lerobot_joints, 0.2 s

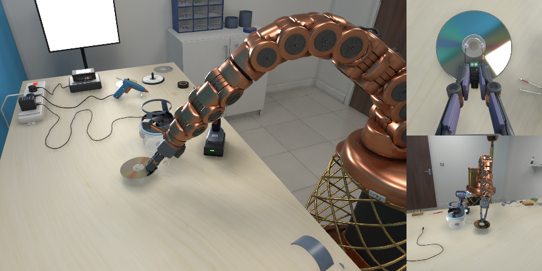R joints 20 19 -2 20 -40 3 -127, 747 -269 65, 51 -31 -80, -52 -85 -1, 13. Torso joints 570. Camera 870 489 674, -31 -77 -55, -93 37 1
{"j1.pos": 20.3, "j2.pos": 18.6, "j3.pos": -2.1, "j4.pos": 20.2, "j5.pos": -39.9, "j6.pos": 3.4, "j7.pos": -127.0, "grip.pos": 14, "t1.pos": 569.7}

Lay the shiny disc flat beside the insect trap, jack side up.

{"j1.pos": 16.8, "j2.pos": 20.7, "j3.pos": 2.5, "j4.pos": 16.5, "j5.pos": -39.0, "j6.pos": 6.1, "j7.pos": -131.8, "grip.pos": 0, "t1.pos": 569.8}
